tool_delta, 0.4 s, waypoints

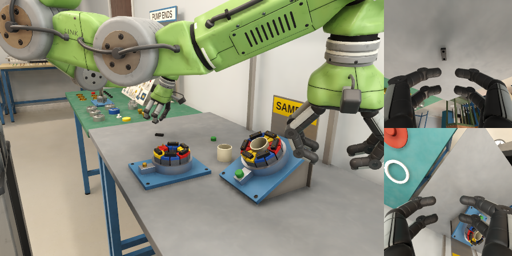R 211 181 399, 6 99 13, -93 1 36, 40, tips 18 -28 131, 18 28 131, -18 27 130, -18 -27 130. L -150 317 1080, -35 93 11, -32 -1 -95, 22, tips 19 19 130, 18 -19 130, -18 -20 130, -18 19 130. Base. Camera 1263, 0 31 95, 100 1 0

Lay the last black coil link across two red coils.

R500500500500500500499t500500500i500500500m500500500r500500500 L506492534498500495501i500500500m500501500r500500500 B500500500
